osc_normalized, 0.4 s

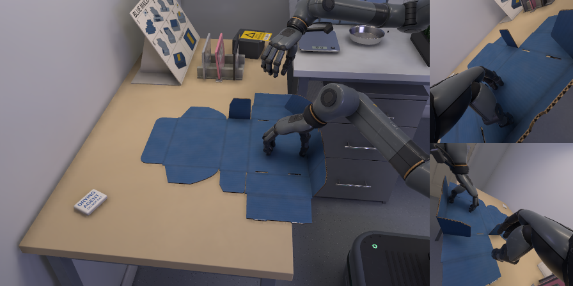R 579 -221 121, 17 26 -95, 57 76 31, 36, tips 17 20 124, 26 73 125, 6 73 124, -15 74 121. L 539 35 18, 1 0 -100, -98 20 -1, 70, tips 15 -4 123, 28 -90 124, 6 -91 124, -17 -91 121. Base. Camera 588 865 699, 14 -76 -63, -99 -16 -3

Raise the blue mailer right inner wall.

[-0.313, -0.214, -0.200, 0.308, -0.204, 0.211, 0.24, 0.000, 0.000, 0.000, 0.000, 0.000, 0.000, 0.000, 0.000, 0.000, 0.000, 0.000, 0.000, 0.000, 0.000, 0.000, 0.000, 0.000, 0.000, -0.46, 0.000, 0.000, 0.000, 0.000, 0.000, 0.000, 0.000, 0.000, 0.000, 0.000, 0.000, 0.000, 0.000, 0.000, 0.000]
